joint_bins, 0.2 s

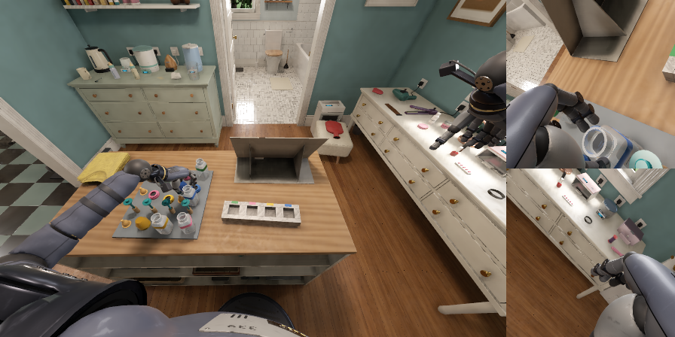R joints 102 56 -90 83 58 -100 85, 604 -452 405, 0 0 -100, 43 -90 0, 96, tips 15 -12 123, 21 106 124, 4 106 125, -13 107 122, -28 104 102. L joints 0 57 -6 104 63 -56 -12, 483 378 119, 0 0 -100, -91 42 0, 39, tips 15 -20 124, 24 -74 125, 6 -73 125, -10 -40 66, -22 -39 60. Torso joints 845. Base. Camera 128 16 705, 66 14 -74, 20 -98 0

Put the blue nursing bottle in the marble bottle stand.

128 128 128 128 128 128 128 255 128 128 128 128 128 128 128 128 128 128 128 128 128 128 128 128 128 128 128 128 128 128 87 128 126 128 128 130 128 128 131 128 128 128 128 128 128 128 128 128 128 128
